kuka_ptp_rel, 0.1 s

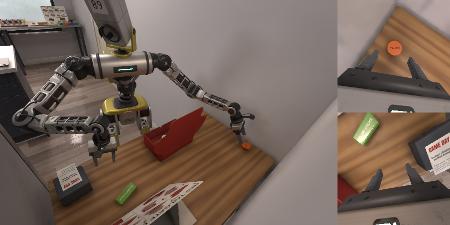R joints 54 44 -70 116 58 -97 66, 390 -175 921, 9 -7 -99, -1 -100 7, 64. L joints 11 46 13 69 33 -62 12, 459 632 873, 45 31 -84, 57 -82 0, 81. Torso joints 484. Base. Camera 884 -122 1567, -71 36 -61, 39 92 8

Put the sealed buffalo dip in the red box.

R: PTP_REL {A1 0.02, A2 -0.07, A3 -0.01, A4 -0.13, A5 0.01, A6 0.00, A7 -0.05}
L: PTP_REL {A1 3.69, A2 -0.70, A3 -2.09, A4 -5.33, A5 -0.45, A6 2.44, A7 -1.80}
